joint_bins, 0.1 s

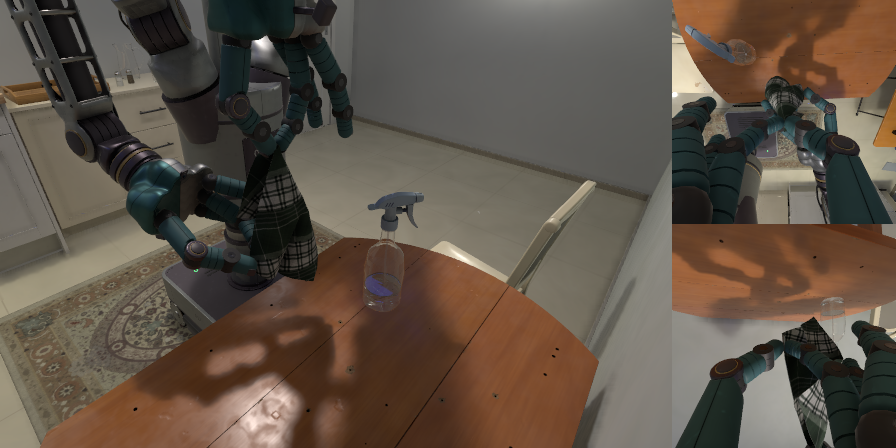R joints 36 34 -12 129 117 54 90, 654 -425 953, 84 25 -47, -29 96 0, 0, tips 0 -15 233, 37 124 232, 0 12 236, -37 124 232. L joints -42 63 4 52 -18 80 138, 663 -356 1154, 1 0 -100, -2 -100 0, 0, tips 0 16 232, 37 -124 232, 0 -12 236, -37 -124 232. Torso joints 120. Camera 1115 -720 1354, -56 64 -53, 74 67 2

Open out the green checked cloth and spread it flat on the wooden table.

124 123 127 123 115 115 137 0 128 128 128 128 128 128 128 128 128 128 128 128 130 129 130 128 126 127 114 0 128 128 128 128 128 128 128 128 128 128 128 128 128
